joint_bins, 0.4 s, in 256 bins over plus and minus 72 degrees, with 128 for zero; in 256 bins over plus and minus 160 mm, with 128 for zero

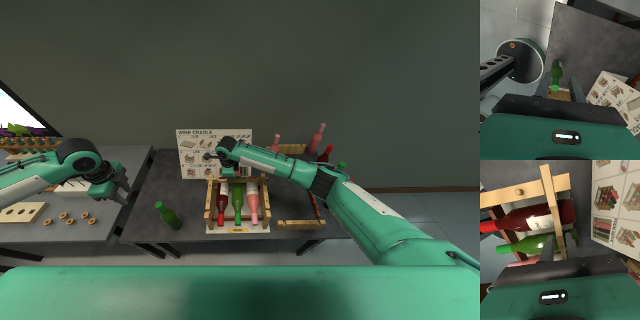R joints 57 8 -75 80 56 -92 156, 569 52 181, 0 0 -100, 100 2 0, 23. L joints 32 82 -40 130 79 -88 -39, 400 399 323, 0 0 -100, 99 10 0, 37. Torso joints 800. Base. Head 0 49. Camera 133 3 827, 65 0 -76, 0 -100 0

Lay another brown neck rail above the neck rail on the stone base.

136 138 132 139 140 120 111 72 128 128 128 128 128 128 128 87 127 128 128 128 128 128
